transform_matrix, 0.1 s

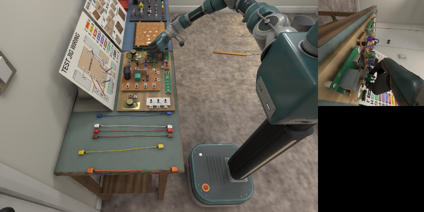R 482 -494 833, 83 -1 -56, 10 99 13, 4, tips 15 33 124, 18 58 126, 7 45 63, -10 43 56, -22 42 51. Base. Camera 455 369 1550, -3 -57 -82, -100 3 1
matrix: -0.549 0.098 0.830 0.482 0.158 0.987 -0.012 -0.494 -0.820 0.125 -0.558 0.833; gripper: 0.004; thumb: 0.015 0.033 0.124; index: 0.018 0.058 0.126; middle: 0.007 0.045 0.063; ring: -0.010 0.043 0.056; little: -0.022 0.042 0.051
base: 0.000 0.000 0.000

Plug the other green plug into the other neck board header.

matrix: -0.553 0.098 0.827 0.482 0.169 0.986 -0.003 -0.493 -0.816 0.138 -0.562 0.832; gripper: 0.000; thumb: 0.017 0.049 0.119; index: 0.019 0.042 0.119; ring: -0.010 0.043 0.055; little: -0.021 0.041 0.051
